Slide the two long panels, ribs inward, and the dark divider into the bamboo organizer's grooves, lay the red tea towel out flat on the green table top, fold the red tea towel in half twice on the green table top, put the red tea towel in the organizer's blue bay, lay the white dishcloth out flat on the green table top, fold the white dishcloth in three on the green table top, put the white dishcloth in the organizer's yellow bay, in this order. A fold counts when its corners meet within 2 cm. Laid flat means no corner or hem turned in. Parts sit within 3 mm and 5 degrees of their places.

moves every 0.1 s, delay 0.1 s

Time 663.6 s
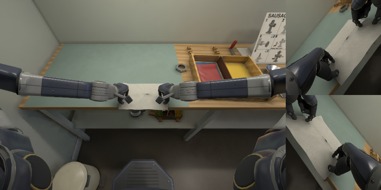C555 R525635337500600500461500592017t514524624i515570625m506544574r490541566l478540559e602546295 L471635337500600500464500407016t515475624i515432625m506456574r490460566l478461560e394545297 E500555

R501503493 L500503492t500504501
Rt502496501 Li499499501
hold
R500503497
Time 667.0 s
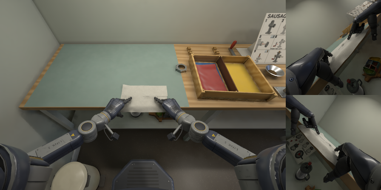C555 R521643331468581549456441568070t515488623i515603625m506544574r490541566l478540559e606602238 L474643332532581549456559432069t515511623i515399625m506456574r490460566l478461560e386600241 E500555

R501495505t500505501i500499500 L499496504t500496501i500499500
R501492501t500510503i500493502m500500499r500500499l501500499 L499492501t500497501i500499500
R502489499t500506501i500494501m499500500r500499500l501499500 L499490499t500494501i500502500
R502489498t500503501i500495501 L499489498t500494501
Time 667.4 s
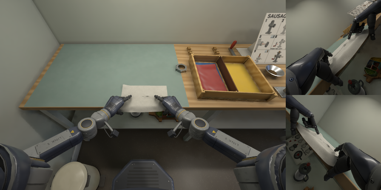C555 R522640333468581549456441568059t515496625i515598626m506544574r490540566l479539559e609599241 L473640333532581549456559432064t515507624i515400626m506456574r490460566l478461560e384598244 E500555

R502490497t500509502i500489502m500500498r500500498l500500499 L498489498t500486502i500511502m501500497r500500498l501500498
R502491496t500503499i500497499m501500500r499500500l500500501 L497491497t500496500i500501499m501500500r500500501l501500500
R502492496t500505499i500495499l500500501 L497492496t500495499i500502498m500500501r500500501
R502492496t500502498i500496498r500500501l500500501 L497492496t500495498l500500501
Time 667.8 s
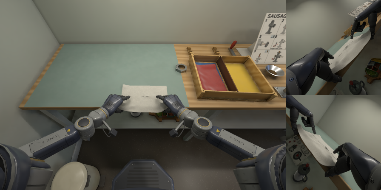C555 R523636332468581549456441568049t515502625i515590626m507544574r490540566l479539560e611596242 L472635332532581549456559432049t515497625i515411627m506456574r490460566l479461560e381594245 E500555

R503492496t500506499 L497492496t500492499
R503493496t500509500i500496500 L497493496t500496500i500506499
R503494496t500510500i500495500 L498494496t500495500i500510499
R502495496t500503500i500494500 L499495496t500495500i500504500e496494501
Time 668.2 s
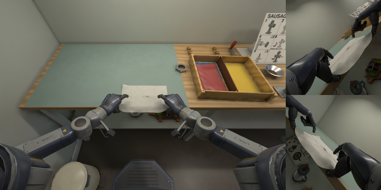C555 R524633330468581549456441568038t515511625i515584625m507544574r490540566l479539560e613593241 L471633331532581550456559432040t515491624i515417625m506456574r490460566l479461560e379591245 E500555

Rt500502500i500495500 L499497497i500504500
R500499499 Lt500498500i500504500
Rt501509499i501491499m500500498r500500498l500500498 Lt500491500i500513499m500500498r500500498l500500498
Rt500501500i500499500m499500500r499500500l501500500 Lt500498500i500503500m500501500r499500500l500500499
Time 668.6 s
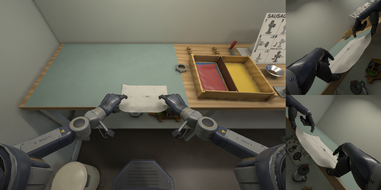C555 R524632330468581549456441568028t515516624i515575625m507544573r490540565l479539559e614592241 L470632330532581549456559432027t515483624i515426625m506456573r490460565l479461559e379590245 E500555

Rt500504500i500494500l501500500 Lt500501500i500497500r500500501l500500501
Rt500497500i500504501r500500501l500500501 Lm500500501r500500501l500500501
Ri500503500m500500501 Lt500502500
Rt500498500
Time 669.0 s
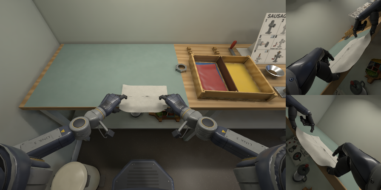C555 R524632330468581549456441568031t515515624i515578625m506543574r490540566l479539560e614592241 L470632330532581550456559432032t515486624i515421625m506457574r490460566l479461560e379590245 E500555

hold
hold
R502500498t500504500i500496500 L499500497t500496500i500504500
R503501497t500507499i500494499m500500499 L498501496t500494500
R502502496t500504500i500497500m501500500 L498501496t501484498i501514498m500500498r500500498l500500498
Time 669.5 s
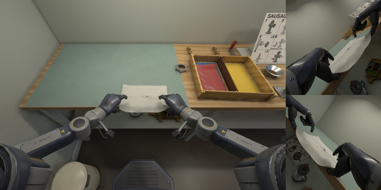C555 R524632330468581549456441568029t515516625i515577625m506543574r490540566l479539560e614592240 L470632329532581549456559432030t515484624i515423625m506457574r490460566l479461560e379590243 E500555

R502502496t500504500i500496500 L498501496t500494500i500506500m501500500r500500499l501500500
R502501497t500503500 L498501496m500500501r500500501l500500501
R502501497t500507500i500493500m499500500 L498502496t499497501i499504501m500500501r500500501l500500501
R502501497t500502500i500498500m499500500 L498502497t500498500i500503500
